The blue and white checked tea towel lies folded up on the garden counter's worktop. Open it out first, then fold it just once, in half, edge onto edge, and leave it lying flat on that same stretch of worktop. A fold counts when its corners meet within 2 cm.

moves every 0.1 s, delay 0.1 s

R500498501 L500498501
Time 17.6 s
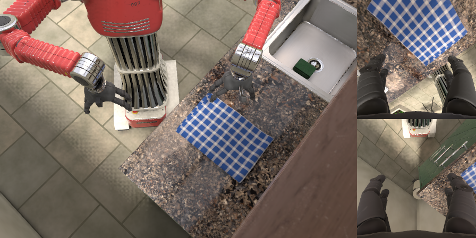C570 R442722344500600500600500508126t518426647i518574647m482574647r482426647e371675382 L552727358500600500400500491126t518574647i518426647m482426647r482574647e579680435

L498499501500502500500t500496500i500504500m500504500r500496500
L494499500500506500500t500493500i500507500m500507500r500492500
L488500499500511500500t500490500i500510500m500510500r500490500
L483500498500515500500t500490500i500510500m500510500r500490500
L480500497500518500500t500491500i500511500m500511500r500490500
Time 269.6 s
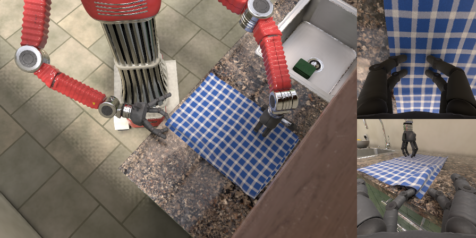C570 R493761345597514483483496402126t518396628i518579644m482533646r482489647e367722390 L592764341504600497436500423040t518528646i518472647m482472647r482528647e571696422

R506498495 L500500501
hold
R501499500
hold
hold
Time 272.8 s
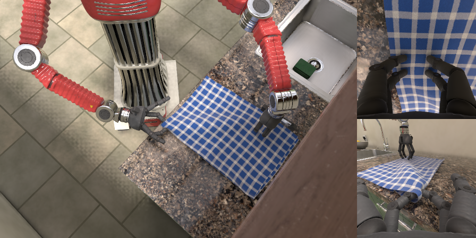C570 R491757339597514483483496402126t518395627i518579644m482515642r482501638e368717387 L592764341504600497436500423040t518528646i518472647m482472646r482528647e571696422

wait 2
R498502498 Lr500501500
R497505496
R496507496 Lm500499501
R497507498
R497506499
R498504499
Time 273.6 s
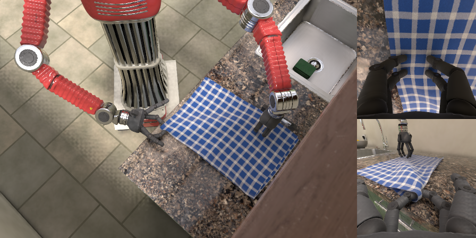C570 R490760337597514483483496402126t518395627i518579644m482515641r482501638e369718388 L592764341504600497436500423040t518528646i518472647m482472647r482528647e571696422

hold
hold
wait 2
Rm500505503r500499503 Lm500499500
Rm500513504
Rm500513503r500499503
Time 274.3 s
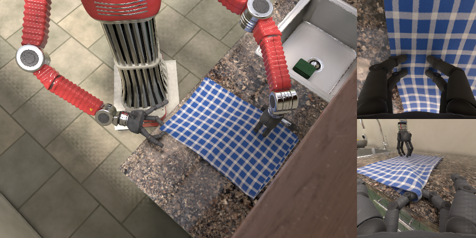C570 R490761337597514482483496402126t518395627i518579644m482517643r482501639e369719388 L592764341504600497436500423040t518528646i518472647m482472647r482528647e571696422

Rm500514503r500499502
Rm500508502
hold
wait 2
Rt500500501
hold
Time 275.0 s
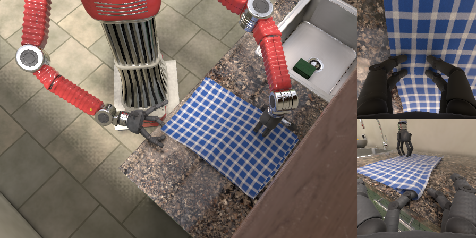C570 R490761337597514482483496402126t518395627i518579644m482532647r482499642e369719388 L592764341504600497436500423040t518528646i518472647m482472647r482528647e571696422

Rt500501501
Lr500499500
Lm500498500r500499500
R498499503 Lr500499500
R495498505 Lr500500501
R491498508 Lr500501500
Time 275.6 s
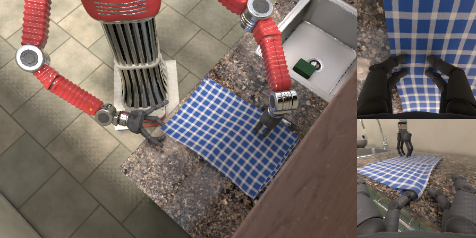C570 R489761338597514483483496402126t518396628i518579644m482532647r482499642e368719388 L592765341504600497436500423040t518528646i518472647m482472646r482528647e571696422

R489497510 L500499501r500501500
R487494512 L500494501
R486488513 L500486501m500499501
R484479514 L500473503m500500501
R482473514500500501500 L500464507m500501500r500499500
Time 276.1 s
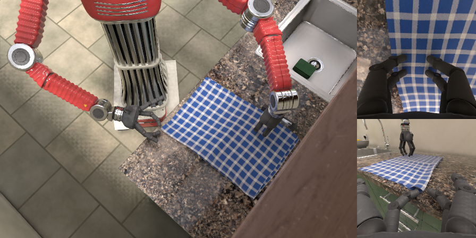C570 R484759342597514482483496402126t518396628i518579644m482532647r482499642e360718390 L592762341504600497436500423040t518528646i518472647m482471647r482528647e571695423

R482471511500502503500 L500461520498500499500
R483472507499503506500 L501463534497500497500
R483474505499504507500 L502466544497500497500
R483474504499505507500 L501466546498500497500
R482475503500505507500 L500466547498500497500
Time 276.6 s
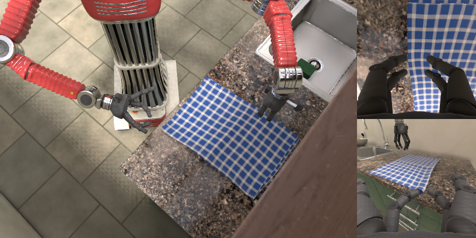C570 R474745346595522477478494403126t518396628i518579644m482532647r482499642e345706391 L592743355509599493436500423040t518528646i518472647m482472647r482528646e585687443

R483475502499505508500 L500466545497500497500
R483474502499505508500 L501467546497500497500
R483474503499505508500 L501467546498500497500
R483475503499505507500e488460502 L500467546498500497500
R484475502499505507500e492460502 L500467545498500498500
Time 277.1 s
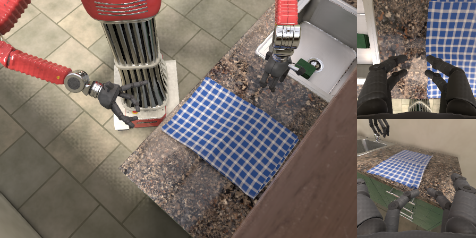C570 R464733347588534468470488405126t518396628i518579644m482532647r482499642e337688391 L592727378515598488436501423040t518528646i518472647m482472647r482528646e591681468

R486478502500504507500e494465503 L501471539498500498500
R488482502500503506500e494471504 L501476533499500498500
R491487501500502504500e496477503 L500481524499500499500
R494490501500502503500 L500487517499500499500
R497494501 L501492509
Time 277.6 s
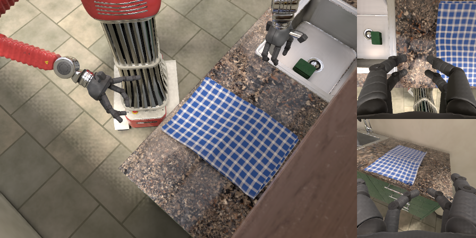C570 R458725347583541463466485407126t518396628i518579644m482532647r482499642e335676393 L592715394519597484436500423040t518528646i518472647m482472647r482528646e592679481

hold
hold
hold
hold
R500498501
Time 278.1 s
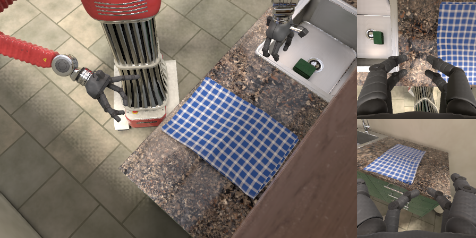C570 R457724347582542462465484408126t518396628i518579644m482532647r482499642e334674393 L593713396519597484436500423040t518528646i518472647m482472647r482528646e592679483

hold
L499499501
hold
L500499501
hold
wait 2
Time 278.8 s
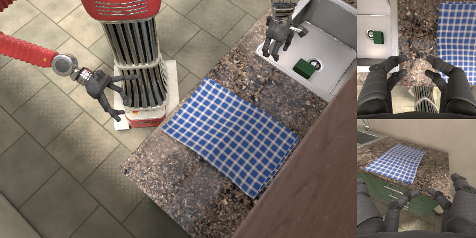C570 R457724347582542462465484408126t518396628i518579644m482532647r482499642e334673393 L593713396519597484436500423040t518528646i518472647m482472647r482528646e592679483

hold
hold
hold
hold
hold
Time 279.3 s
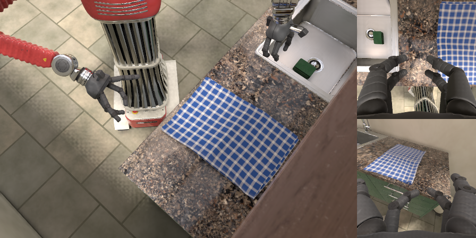C570 R457724347582542462465484408126t518396628i518579644m482532647r482499642e334673393 L593713396519597484436500423040t518528646i518472647m482472647r482528646e592679483

done
